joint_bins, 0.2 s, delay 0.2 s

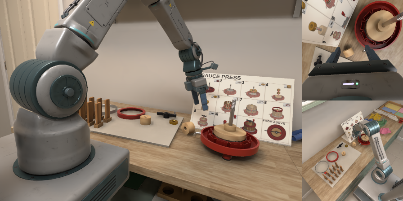R joints 10 32 -15 102 -6 32 41, 574 -238 147, 17 -26 -95, -84 -54 0, 78. Torso joints 580. Base. Camera -193 -337 344, 89 38 -24, 41 -91 4

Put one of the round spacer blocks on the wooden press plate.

93 136 96 151 113 83 145 181 128 128 128 128
